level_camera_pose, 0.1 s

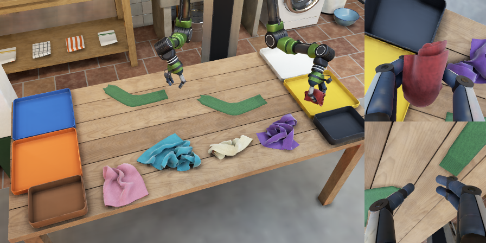R -42 1260 1417, 0 100 0, -83 0 55, 40, tips 0 -29 145, 12 28 147, -12 28 147. L 701 1243 1282, 22 92 -34, -84 0 -55, 17, tips 0 16 144, 12 -18 146, -12 -18 146. Base. Camera 1393, 0 74 67, 100 0 0
R490815604500600500417500555040t500500500i500500500m500500500 L675811571522592466416500445017t500500500i500500500m500500500 B500500500

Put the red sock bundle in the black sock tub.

L687812565523591467418500442003t500495498i500504499m500504499
